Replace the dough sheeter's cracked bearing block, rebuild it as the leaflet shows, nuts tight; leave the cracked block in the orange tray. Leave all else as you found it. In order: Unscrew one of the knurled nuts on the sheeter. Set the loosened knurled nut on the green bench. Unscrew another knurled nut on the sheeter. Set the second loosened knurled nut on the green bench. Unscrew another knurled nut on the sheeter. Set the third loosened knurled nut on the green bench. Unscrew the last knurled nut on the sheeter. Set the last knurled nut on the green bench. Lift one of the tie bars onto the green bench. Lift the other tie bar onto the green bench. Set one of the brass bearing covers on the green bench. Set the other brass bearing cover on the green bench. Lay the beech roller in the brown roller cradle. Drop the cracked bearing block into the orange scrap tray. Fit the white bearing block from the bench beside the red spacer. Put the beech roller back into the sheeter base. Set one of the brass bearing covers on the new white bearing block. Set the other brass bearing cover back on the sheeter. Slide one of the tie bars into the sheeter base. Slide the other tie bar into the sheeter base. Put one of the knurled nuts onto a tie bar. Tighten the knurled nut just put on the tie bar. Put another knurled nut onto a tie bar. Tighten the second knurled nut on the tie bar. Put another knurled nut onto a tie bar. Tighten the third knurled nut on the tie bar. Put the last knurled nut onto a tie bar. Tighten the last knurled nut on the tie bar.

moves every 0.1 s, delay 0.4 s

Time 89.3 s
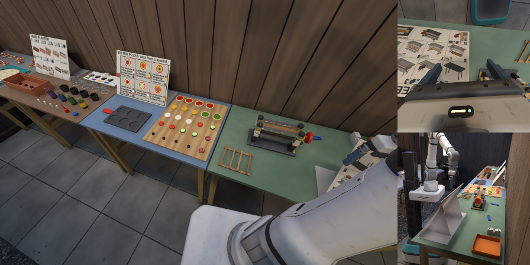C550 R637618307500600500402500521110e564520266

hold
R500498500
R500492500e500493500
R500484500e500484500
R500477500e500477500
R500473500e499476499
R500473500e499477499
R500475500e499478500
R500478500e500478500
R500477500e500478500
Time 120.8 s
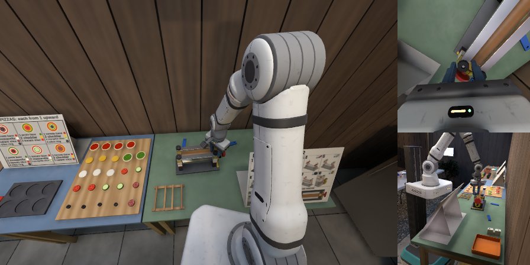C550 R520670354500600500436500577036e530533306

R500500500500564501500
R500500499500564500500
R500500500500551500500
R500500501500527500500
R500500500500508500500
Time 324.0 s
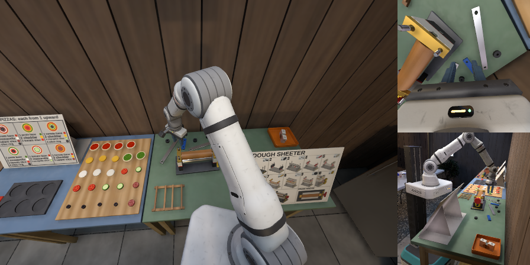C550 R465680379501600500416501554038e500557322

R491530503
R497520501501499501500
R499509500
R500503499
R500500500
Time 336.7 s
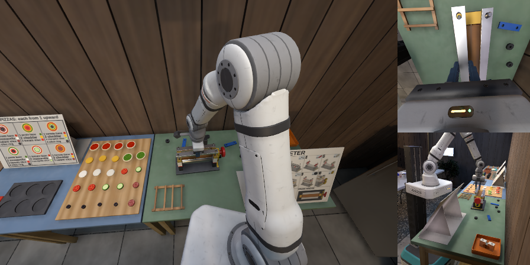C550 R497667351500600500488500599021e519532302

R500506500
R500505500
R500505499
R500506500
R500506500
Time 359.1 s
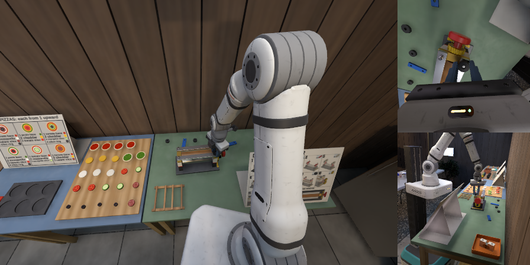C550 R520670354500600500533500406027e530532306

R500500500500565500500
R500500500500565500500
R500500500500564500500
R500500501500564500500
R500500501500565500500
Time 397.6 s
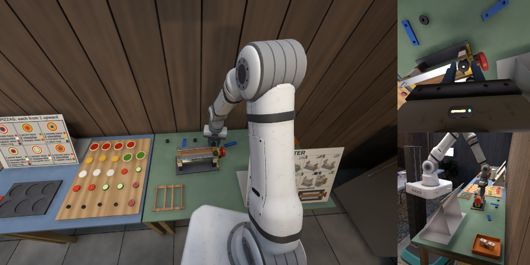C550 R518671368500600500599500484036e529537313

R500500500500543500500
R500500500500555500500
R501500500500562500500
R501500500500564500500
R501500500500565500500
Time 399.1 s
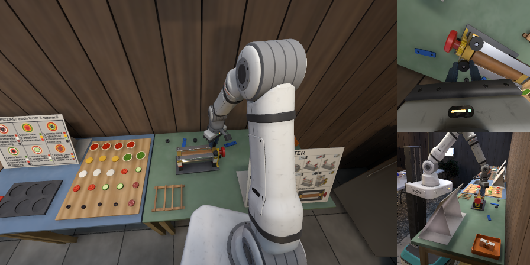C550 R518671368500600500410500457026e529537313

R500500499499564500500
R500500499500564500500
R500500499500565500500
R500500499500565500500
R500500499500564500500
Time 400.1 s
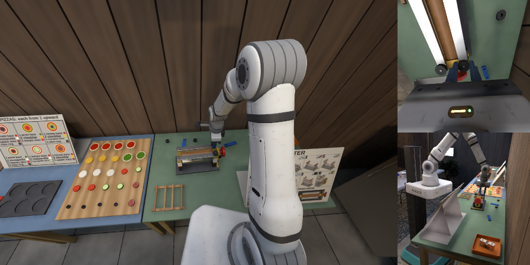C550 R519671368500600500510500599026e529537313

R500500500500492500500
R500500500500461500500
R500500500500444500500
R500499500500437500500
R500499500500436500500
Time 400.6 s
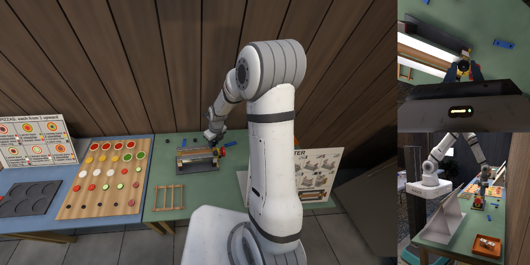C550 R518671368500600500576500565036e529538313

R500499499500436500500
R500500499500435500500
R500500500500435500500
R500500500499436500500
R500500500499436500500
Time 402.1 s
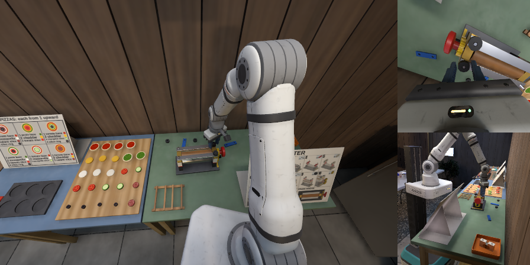C550 R519671368500600500433500426036e529537313

R499500500500436500500
R500500500501435500500
R500500500501435500500
R500499500500436500500
R500499500500440500500
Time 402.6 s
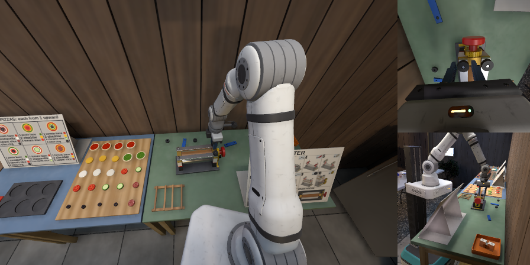C550 R518671368500600499537500407036e529538314

R500500500500460500500
hold
hold
hold
R500500500500512500464
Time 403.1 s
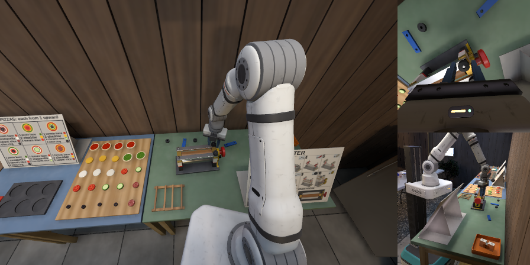C550 R518671368500600500598500481036e529538313

R500499500500525500500
R500500500500542500500
R500500500500554500500
R500500499500562500500
R500500499500563500500
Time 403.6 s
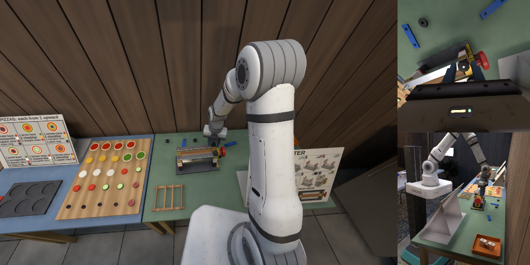C550 R518671368500600500597500474036e529538314

R500500499500563500500
R500500499500563500500
R500500499500563500500
R500500499500563500500
R500500499500563500500
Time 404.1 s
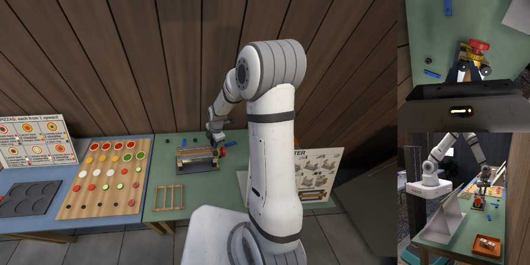C550 R518671368500600500534500406026e529538313

R500500499500563500500
R500500499500563500500
R500500499500563500500
R500500499500563500500
R500500499500563500500
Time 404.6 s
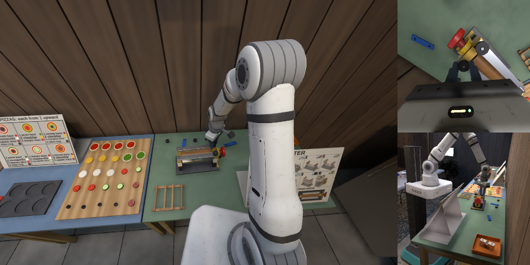C550 R518671368500600500425500434026e529538313

R500500499500563500500
R500500499500563500500
R500500499500563500500
R500500499500563500500
R500500499499563500500
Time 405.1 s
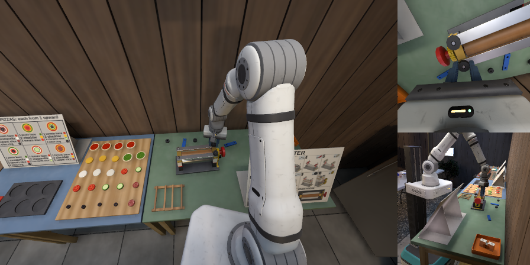C550 R519671368500600500407500536026e529538313

R500500499499560500500
R500500499499540500500
hold
hold
hold
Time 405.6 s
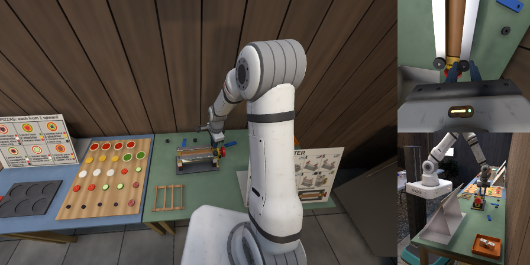C550 R519671368500600500487500599026e529538313

R500500499500519500500
R500500499500533500500
R500500499500528500500
hold
hold
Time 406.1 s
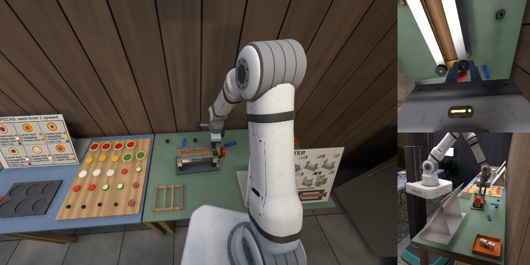C550 R519671368500600500508500600026e529538313

hold
R500500499499502500516
hold
hold
hold
hold
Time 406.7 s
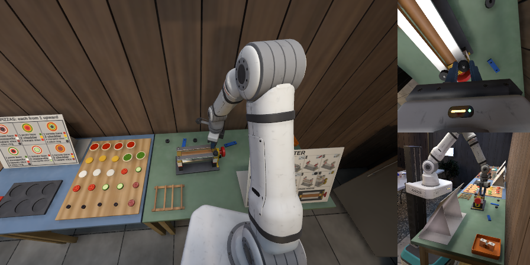C550 R518671368500600500531500595027e529538313

hold
R500496500
R500489500
R500483500501496500500
R500481500501490500500
R497482504500481500505
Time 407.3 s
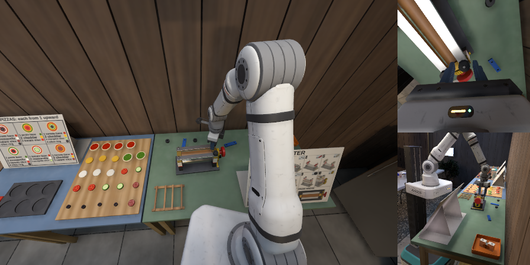C550 R518671367500600499532501595043e529538313

R492485511499472500500
R484494520499463500500
R476507530500457500497
R469517539500452500500
R465522544500447500500
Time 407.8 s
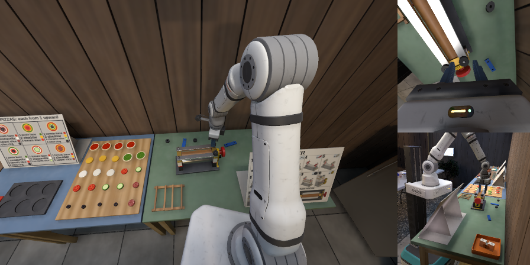C550 R518663369500600500515500599043e530534309

R465525544500444501500
R467529541500443501500
R473535535501444501500
R479542527501444500500
R487544517501448500500
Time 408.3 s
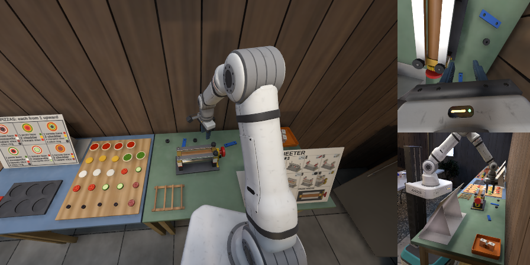C550 R506667384501600500447501585044e523544319

R493542508500456500500
R497533503501467501500
R499523500501478501500
R500512500501488500500
R501505499500495500500
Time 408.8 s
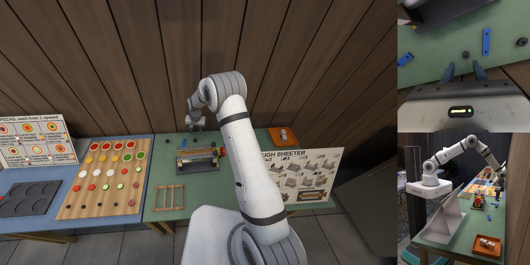C550 R493688400500600500400500496044e514567336

R500501500
hold
hold
hold
R500509500
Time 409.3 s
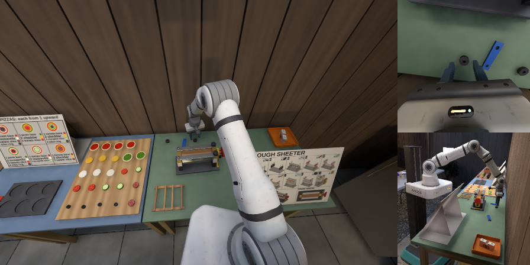C550 R493696400500600500405500469044e513571338

R499517501
R499522501
R499518501500500500460
R500510499500500500460
R500504500500500500460
R500500500500500500462
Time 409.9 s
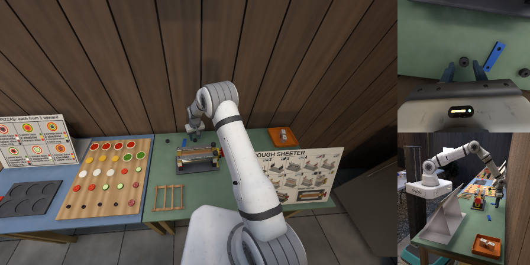C550 R493700401500600500405500469044e513574340

hold
hold
R500499500500499500500
R500493500500496500500
R500485500500491500500
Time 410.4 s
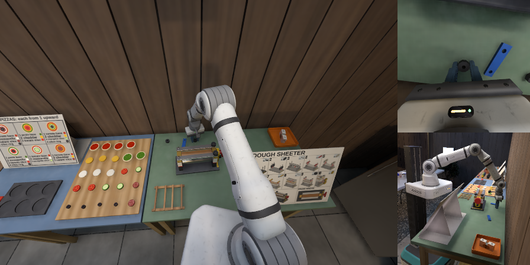C550 R493705401500600500405500469027e512578341

R501472500500479500500
R500461499500467500500
R499450497500454500500
R497445491500446500500
R494446485500441500500
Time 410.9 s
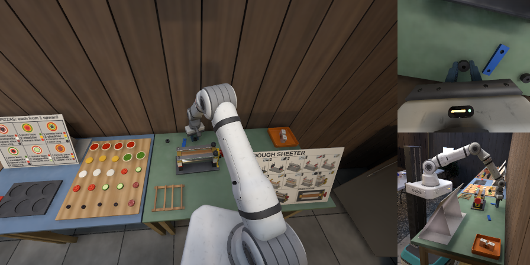C550 R493701401500600500408500461027e513576340

R492451478500439500500
R489459470500438500500
R487465463500438500500
R484473455500438500500
R482480450500439499500
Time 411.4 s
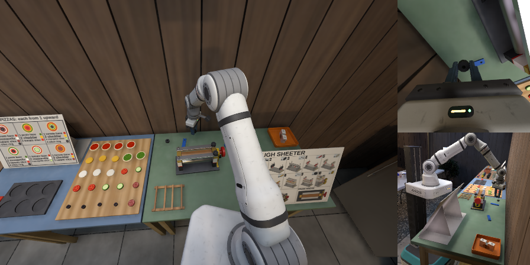C550 R491676397500600500470500404027e514559331

R479487444499439499500
R478491440499439500500
R478494440499442500500
R481497445500446500500
R485506460499452500500
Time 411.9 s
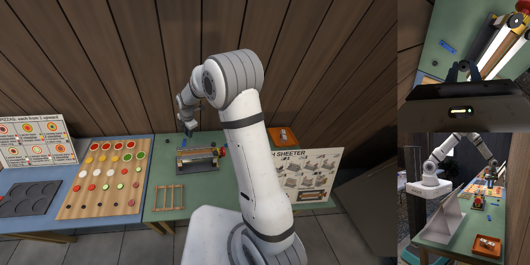C550 R482661373500600500577500436027e513540311

R491516475499459501500
R495518489499472501500
R498514496500484500500
R499506500500493500500
R500503500
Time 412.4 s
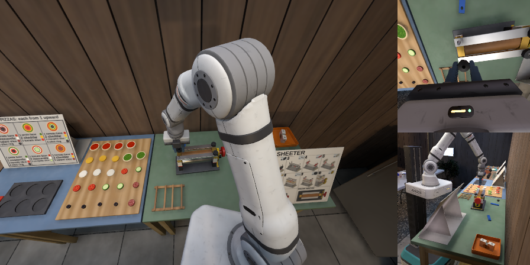C550 R473662350500600500598500520027e509534300

hold
hold
hold
hold
R500501500
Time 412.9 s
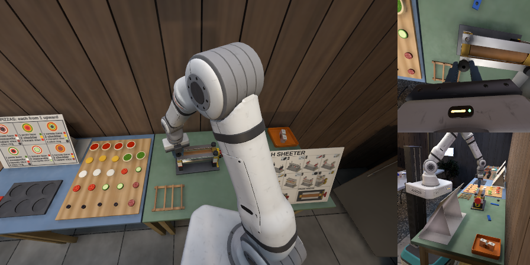C550 R473666348500600500594500534027e507535301

R500502500
R500505500
R500506500
R500506500
R500506500
R500506500
R500505500
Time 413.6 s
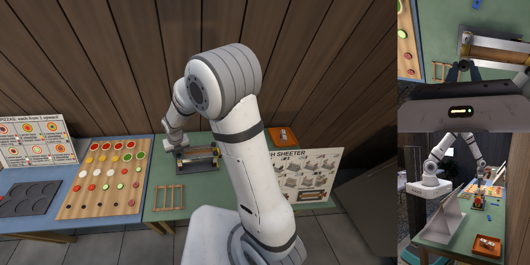C550 R473667348500600499594500534027e507536301

hold
R500500500
hold
hold
hold
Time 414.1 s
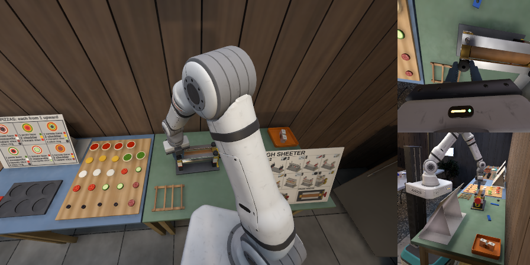C550 R473670348500600499594500534026e506537303

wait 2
R500500500500524500500
R500500500500548500500
R500500500500562500500
R500500500500562500500
R501500500500563500500
R501500500500563499500
R501500500500563499500
R501500500500563500500
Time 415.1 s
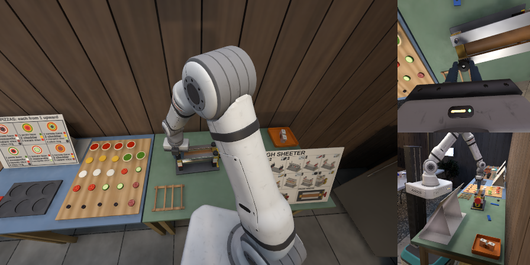C550 R473670348500600500596500472026e506537303

R501500500499563500500
R501500499499563500500
R501500499499562499500
R501500499499562499500
R501500499499563500500
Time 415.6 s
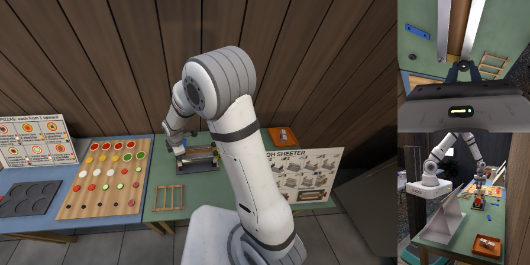C550 R473670349499600500530500405026e506537303

R501500499500563500500
R501500498499563500500
R501500498499563500500
R501500498499563500500
R501500498500563500500
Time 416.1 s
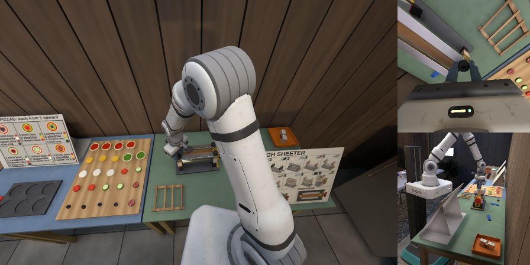C550 R473670349500600500423500437026e506537303

R500500498499563500500
R500500498499563500500
R500500498500563500500
R500500499500563500500
R500500499499563500500
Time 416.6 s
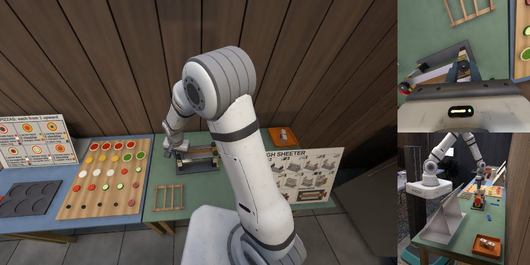C550 R473670348500600500408500539026e506537303

R500500499499563500500
R500500499500562500500
R499500499499557500514
R499500499499527500510
R499500499500492500500
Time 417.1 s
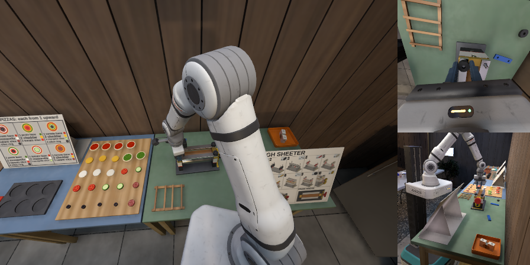C550 R473670348500600500492500600026e506537303

R500500500500461500500
R500499500500445500500
R500499500500437500500
R500500500500436500500
R500500500499435500500
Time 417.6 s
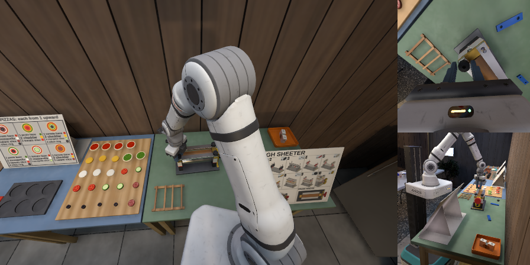C550 R473670348500600500542500591037e506537303

R500500500499435500500
R500499500500436501500
R501499500500436501500
R501499500500436500500
R500500500500435500500
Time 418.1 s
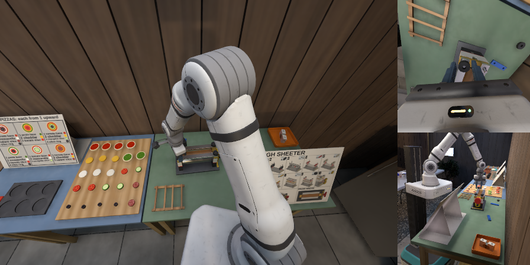C550 R473670348500600500443500582036e506538303

R499500500500435500500
R500499500500436500500
R500499500500436500500
R500499500500435500500
R500500500500435500500
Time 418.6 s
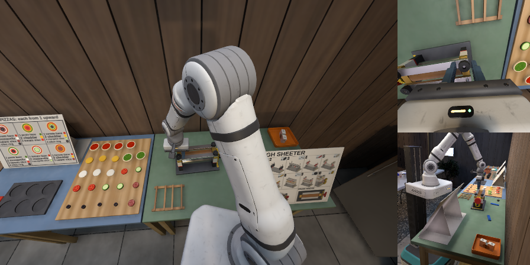C550 R473670348500600500403500474036e506537303

R500500500500436501500
R500500500500436501500
R500499500500436500500
R500499500500435500500
R500499500500435500500
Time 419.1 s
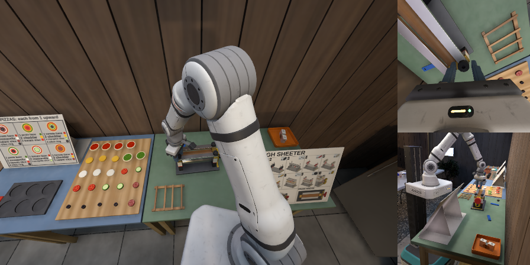C550 R473670349500600500481500402036e506537303

R501499500500436500500
R500499500500436500500
R500500499500436501500
R500500500500439501500
R501500500500460500500
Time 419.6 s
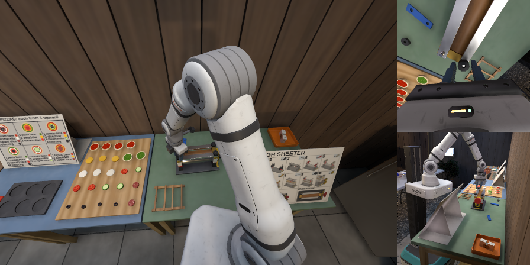C550 R473670348500600499580500440036e506537303

R500499500500483500500
hold
hold
hold
R500501500500512500464
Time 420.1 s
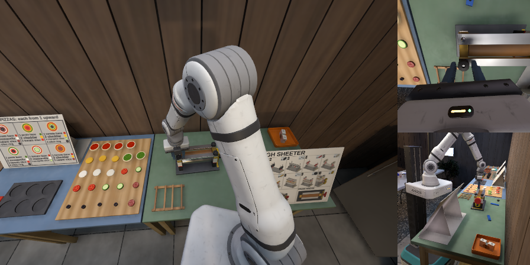C550 R473670348500600499597500526036e506537303

R500501500500526500500
R500501500500543500500
R500500500500555500500
R500500500500563499500
R501500500500564499500
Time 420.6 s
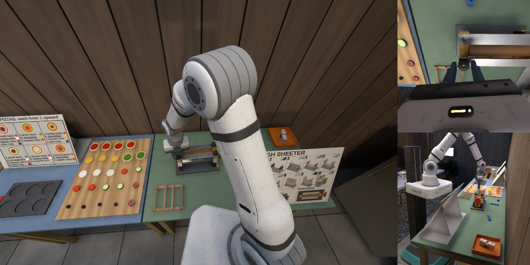C550 R473670348500600499599500510028e506537303

R501500500500564499500
R501500500500565499500
R501500500500565499500
R501500500500565499500
R501500499499564499500
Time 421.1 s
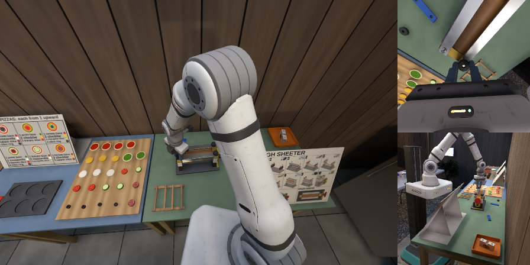C550 R473670348499600500560500420027e506537303

R501500499499564499500
R501500499499564499500
R501500499499565500500
R501500499499565500500
R501500499499565500500
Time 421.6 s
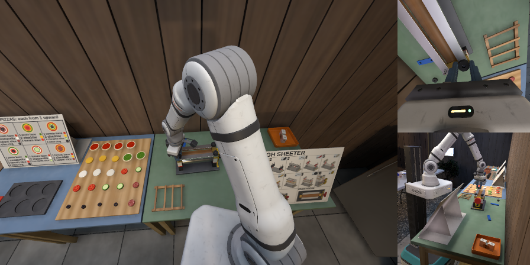C550 R473670349500600500454500411027e506537303

R501500499499564500500
R501500498499564500500
R500500498499565500500
R500500498499565500500
R500500498500564500500
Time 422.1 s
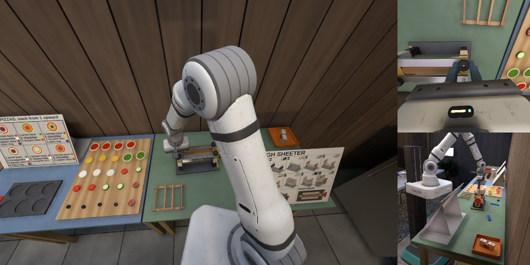C550 R473670349500600500400500502027e506537303

R500500498500564500500
R500500499499565500500
R500500499500565500500
R500500499500565500500
R500500499500558500515
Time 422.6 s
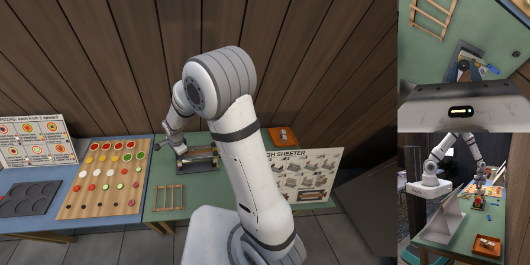C550 R473670348500600500448500585027e506537303

R500500499500528500509
R500500500500492500500
R499500500500461500500
R499500500500445500500
R500500500500437500500
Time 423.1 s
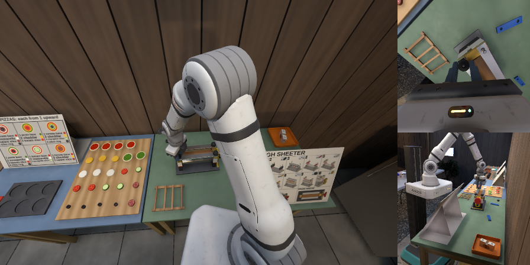C550 R473670348500600500549500587029e506537303

R500500500500436500500
R500500500500435500500
R500500500499435500500
R500500500499435500500
R500500500500436501500
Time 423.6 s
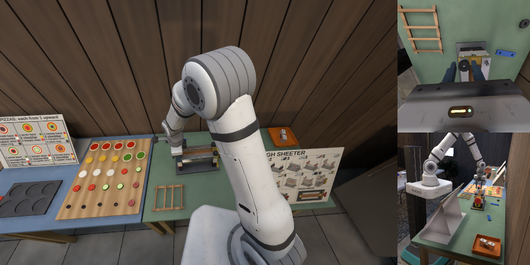C550 R473670348500600500463500593036e506537303

R500500500500436501500
R500499500500436500500
R500500500500435500500
R500500500500435500500
R501500500500436500500
